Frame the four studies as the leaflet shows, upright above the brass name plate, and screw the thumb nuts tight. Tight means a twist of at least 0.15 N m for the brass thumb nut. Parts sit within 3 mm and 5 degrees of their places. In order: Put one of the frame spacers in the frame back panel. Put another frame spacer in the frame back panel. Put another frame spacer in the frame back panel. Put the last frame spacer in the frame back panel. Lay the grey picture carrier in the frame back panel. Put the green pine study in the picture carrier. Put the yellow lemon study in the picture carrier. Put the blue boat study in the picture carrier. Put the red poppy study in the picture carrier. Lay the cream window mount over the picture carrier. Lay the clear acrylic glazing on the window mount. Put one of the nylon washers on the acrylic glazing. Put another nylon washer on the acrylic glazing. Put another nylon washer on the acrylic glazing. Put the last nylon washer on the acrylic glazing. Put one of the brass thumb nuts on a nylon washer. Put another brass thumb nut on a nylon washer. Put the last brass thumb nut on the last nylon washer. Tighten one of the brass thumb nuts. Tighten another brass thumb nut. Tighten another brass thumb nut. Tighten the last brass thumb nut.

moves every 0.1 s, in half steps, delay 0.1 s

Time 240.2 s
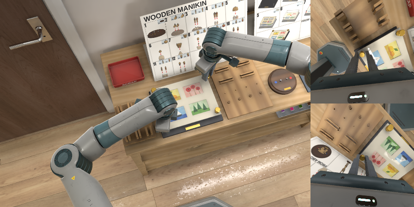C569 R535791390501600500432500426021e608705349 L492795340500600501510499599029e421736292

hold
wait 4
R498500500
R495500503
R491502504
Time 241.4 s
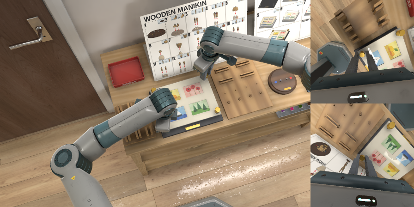C569 R533792391501600500433500426021e606706350 L492795340500600501510499599029e421736292

R498512500
R498512500
R500510498
R500506498
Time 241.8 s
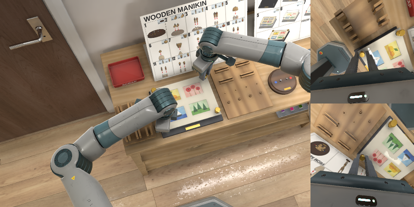C569 R533794392501600500433500426021e604707350 L492795340500600501510499599029e421736292

hold
hold
hold
hold
R500500498
hold
hold
L500498498500500500471
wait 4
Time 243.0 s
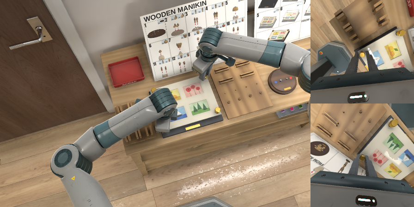C569 R533795392501600500433500426021e604707350 L492795339500600500510499599029e421736292

hold
hold
hold
R500502498500520500500e492496500 L500498498500520500500
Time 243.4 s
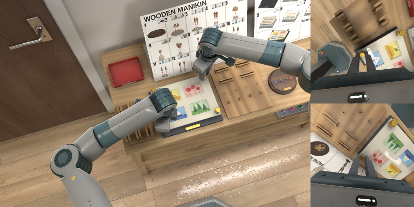C569 R533795392501600500433500426021e604707350 L492795339500600500510500599021e421736292

R500502498500564500500 L500498498500564500500
R500502498500606500500 L500498498500606500500
R500502498500634500500e494500499 L501498498500634500500
R500502498500646500500 L500498498500644500500
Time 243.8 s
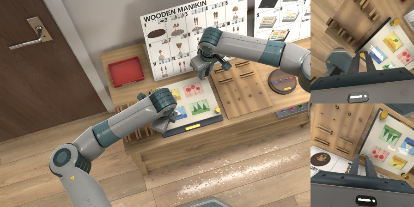C569 R533795392501600500411500454021e604707350 L492795339501600500545500589021e421735293

R500502498502650500500 L500498498500648500500
R500502498502650500500e494502499 L500500498500650500500e496466509
R500502498502650500500 L500500498500650500500
R500502498500652500500e494496499 L501500498500650500500
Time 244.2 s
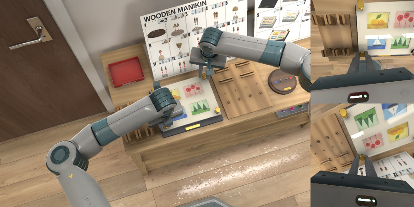C569 R533795392500600500409500542021e604706350 L492795339501600500598499518021e420729294

R500502498500652500500 L501500498500650500500
R500502498500652500500 L501500498500650500500
R500502498500652500500e496500499 L501500498500650500500
R498502499500652500500 L501500498500650500500
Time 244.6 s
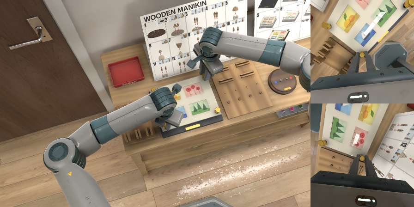C569 R533795392500600500461501592021e604705350 L492795339500600499586499449021e420726295

R498502499502652500500 L501500498500652500500
R498502499502652500500e492498500 L501500498500652500500
R498502499502652500500 L501500498500652500500
R500502498500652502500 L501500498500650500500e501478506
